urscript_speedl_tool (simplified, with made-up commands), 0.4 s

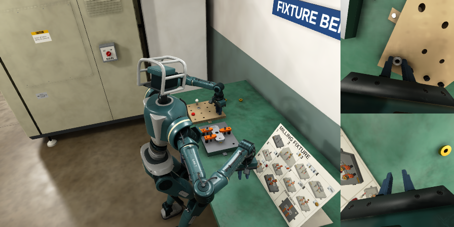R 272 1019 829, -1 100 0, -100 -1 -5, 27. L 250 1051 1465, 0 100 0, -43 0 90, 25. Base. Camera 1085, -6 57 82, 99 11 0

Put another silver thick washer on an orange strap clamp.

right: speedl(in_tool([0.000, 0.000, 0.000, 0.00, 0.00, 0.00]), a=5)
right: rq_move(193)
left: speedl(in_tool([0.040, -0.043, -0.135, 0.00, 0.00, 0.00]), a=5)
left: rq_move(254)
set_base([0.000, 0.000, 0.000])
